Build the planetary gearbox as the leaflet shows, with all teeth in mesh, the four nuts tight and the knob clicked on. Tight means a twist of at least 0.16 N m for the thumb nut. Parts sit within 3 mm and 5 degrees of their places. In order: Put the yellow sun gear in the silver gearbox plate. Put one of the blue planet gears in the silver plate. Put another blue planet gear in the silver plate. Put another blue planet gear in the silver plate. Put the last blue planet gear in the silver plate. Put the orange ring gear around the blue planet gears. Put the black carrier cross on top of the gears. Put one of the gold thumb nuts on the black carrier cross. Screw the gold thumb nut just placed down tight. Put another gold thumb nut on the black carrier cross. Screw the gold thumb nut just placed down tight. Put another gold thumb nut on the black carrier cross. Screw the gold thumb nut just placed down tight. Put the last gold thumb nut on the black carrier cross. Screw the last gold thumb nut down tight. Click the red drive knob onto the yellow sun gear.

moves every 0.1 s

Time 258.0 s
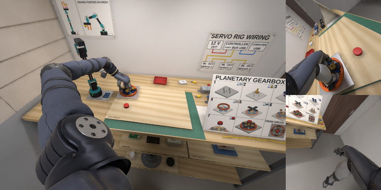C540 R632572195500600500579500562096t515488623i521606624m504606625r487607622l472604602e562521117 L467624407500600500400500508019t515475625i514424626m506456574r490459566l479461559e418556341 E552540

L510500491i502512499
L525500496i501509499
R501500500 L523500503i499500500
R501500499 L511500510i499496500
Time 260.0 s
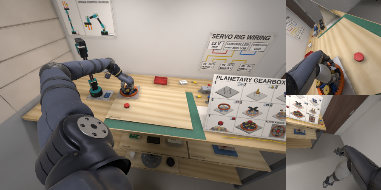C540 R632571195500600500579500562096t515488623i521606624m504606625r487607622l472604602e563521117 L474625405500600500400500509013t515474625i516436625m506456574r490459566l479461559e419556342 E552540

R500500499 L502500514
L502500515t497500499
L505501515t495498499
L505500514t495496499i500499500
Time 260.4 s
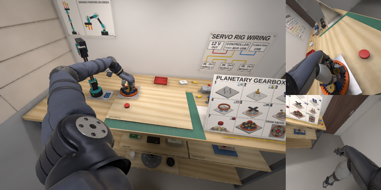C540 R632571194500600500579500562096t515488623i521606624m504606625r487607622l472604602e563521117 L475625411500600500400500508020t517480625i515432625m506456574r490459566l479461559e424561345 E552540

L490499510t496494499
R500500499 L475499505t499496499
L477498497t501499500
L489499490
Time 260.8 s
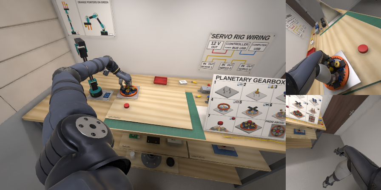C540 R632571194500600500579500562096t515488623i521606624m504606625r487607622l472604602e563521117 L468624413500600500400500508014t514473624i515431625m506456574r490459566l479461559e424562345 E552540

L497500486t501502501
L497500483i501504500
R500500499 L495500482i502507499
L496500484i502510499
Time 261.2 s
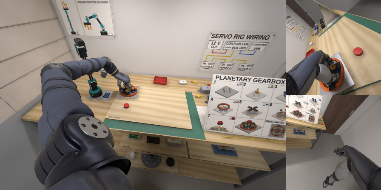C540 R632572194500600500579500562096t515488623i521606624m504606625r487607622l472604602e562521117 L467624407500600500400500508020t515475625i514424626m506456574r490459566l479461559e418556341 E552540

R499499501 L509501490i501512499
L524501497i500508499
L522501504i499500500
R501501499 L511500510i499497500
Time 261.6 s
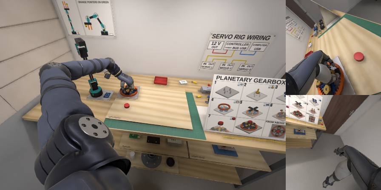C540 R632571195500600500579500562096t515488623i521606624m504606625r487607622l472604602e563521117 L474625405500600500400500509014t515475625i515436625m506456574r490459566l479461559e419556342 E552540

L503499513
L503500514t498498499i500498500
L505501514t497496499
L505500513t497494498i500499500
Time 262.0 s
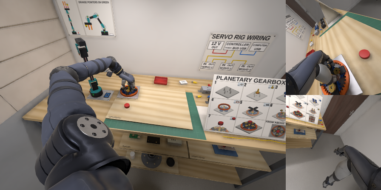C540 R632571194500600500579500562096t515488623i521606624m504606625r487607622l472604602e563521117 L475625411500600500400500508020t516479625i515433625m506456575r490459566l479461559e424562345 E552540

L491499510
L475499505t500496499
L476499497t500500501
L488500490t501501501
